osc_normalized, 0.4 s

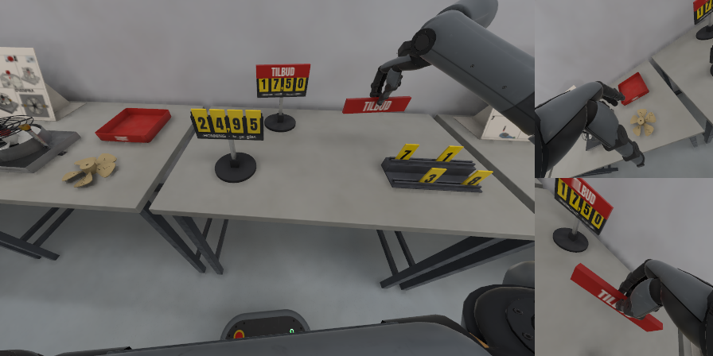R 658 -396 212, 0 0 -100, 100 3 0, 6, tips 16 36 124, 25 59 125, 6 58 125, -14 43 56. L 470 522 372, 0 0 -100, -100 0 0, 96, tips 17 13 122, 29 -106 123, 6 -107 125, -18 -107 121. Base. Camera 129 -6 458, 67 -5 -74, -8 -100 0

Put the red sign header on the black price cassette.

[-0.106, 0.470, 0.260, -0.010, 0.007, -0.048, 1.00, 0.000, 0.000, 0.000, 0.000, 0.000, 0.000, 0.000, 0.000, 0.000, 0.000, 0.000, 0.000, 0.000, 0.000, 0.000, 0.000, 0.000, 0.000, -1.00, 0.000, 0.000, 0.000, 0.000, 0.000, 0.000, 0.000, 0.000, 0.000, 0.000, 0.000, 0.000, 0.000, 0.000, 0.000]
